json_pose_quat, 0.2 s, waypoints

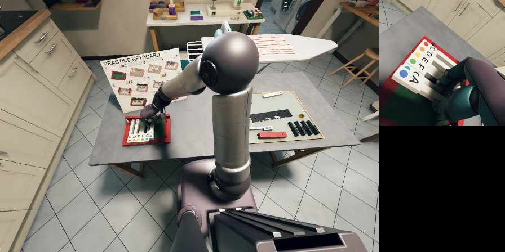R 378 327 70, -5 2 -100, -3 100 2, 9, tips 14 34 124, 24 58 125, 6 57 125, -10 43 56, -22 42 51. Base. Head -4 60. Camera 8 150 665, 50 -4 -87, -8 -100 0
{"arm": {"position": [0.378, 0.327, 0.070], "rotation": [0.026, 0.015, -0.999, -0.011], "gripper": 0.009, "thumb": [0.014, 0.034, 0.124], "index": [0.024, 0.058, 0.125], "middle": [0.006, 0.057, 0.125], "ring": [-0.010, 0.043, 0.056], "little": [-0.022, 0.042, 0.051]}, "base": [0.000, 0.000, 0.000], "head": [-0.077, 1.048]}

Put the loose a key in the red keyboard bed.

{"arm": {"position": [0.377, 0.327, 0.066], "rotation": [0.030, 0.015, -0.999, -0.011], "gripper": 0.000, "thumb": [0.014, 0.042, 0.122], "index": [0.024, 0.054, 0.124], "middle": [0.006, 0.053, 0.123], "ring": [-0.010, 0.044, 0.055]}}
